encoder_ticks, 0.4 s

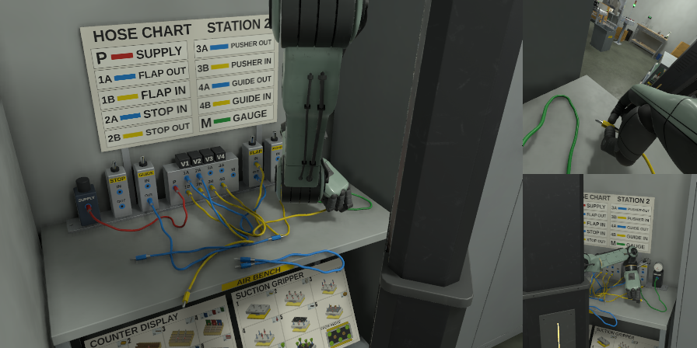R joints 74 21 71 -31 -109 135, 97 -499 35, -5 -19 -98, -85 52 -6, 0, tips 22 44 128, 25 68 131, 8 54 75, -14 51 67. Torso joints 761. Base. Camera -57 642 733, 28 -84 -46, -95 -32 0
2891,2286,2856,1693,802,3587,0,22,44,128,25,68,131,8,54,75,-14,51,67,761,0,0,2048

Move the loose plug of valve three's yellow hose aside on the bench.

2956,2290,2794,1665,839,3590,0,26,70,111,30,43,113,8,54,75,-14,51,68,761,0,0,2048
